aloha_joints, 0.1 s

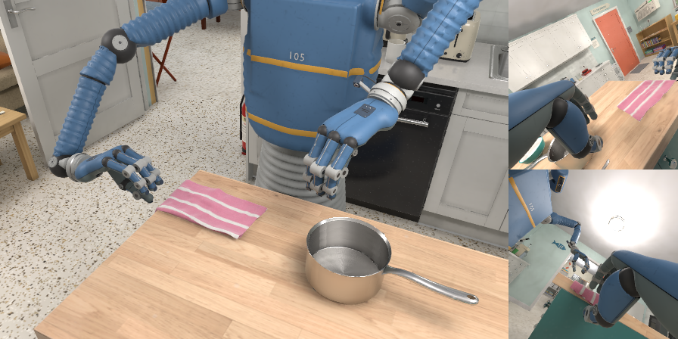R joints 75 33 37 44 48 -98 -138, 661 -240 -15, 0 88 -47, 1 47 88, 50, tips 27 37 198, 37 113 199, 7 113 200, -22 114 194. L joints 147 30 2 135 -23 36 -25, 608 259 138, 30 -13 -94, -87 36 -33, 48, tips 26 -38 198, 37 -112 200, 7 -112 200, -22 -112 194. Torso joints 329. Camera 1427 462 737, -74 -36 -57, -43 90 1
[2.563, 0.529, 0.030, 2.360, -0.402, 0.628, -0.428, 0.31, 0.026, -0.038, 0.198, 0.037, -0.112, 0.200, 0.007, -0.112, 0.200, -0.022, -0.112, 0.194, 1.314, 0.571, 0.654, 0.770, 0.838, -1.714, -2.408, 0.33, 0.027, 0.037, 0.198, 0.037, 0.113, 0.199, 0.007, 0.113, 0.200, -0.022, 0.114, 0.194, 0.329]

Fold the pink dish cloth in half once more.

[2.520, 0.319, 0.202, 2.332, -0.003, 0.618, -0.480, 0.32, 0.026, -0.037, 0.198, 0.037, -0.113, 0.200, 0.007, -0.113, 0.200, -0.022, -0.113, 0.194, 1.312, 0.570, 0.655, 0.767, 0.838, -1.717, -2.407, 0.33, 0.027, 0.037, 0.198, 0.037, 0.113, 0.199, 0.007, 0.113, 0.200, -0.022, 0.114, 0.194, 0.330]
